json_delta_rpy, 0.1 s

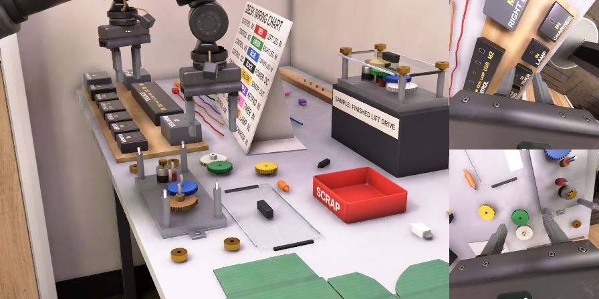R 546 -134 907, 0 0 -100, -100 3 0, 70. L 434 192 953, 0 0 -100, -94 -33 0, 35. Base. Camera 251 -1207 1272, 27 90 -35, 95 -30 -3

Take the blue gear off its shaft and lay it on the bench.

{"right": {"position": {"x": -9.8, "y": -11.4, "z": 0.3}, "rotation": {"roll": 0.1, "pitch": 0.1, "yaw": -1.4}}}
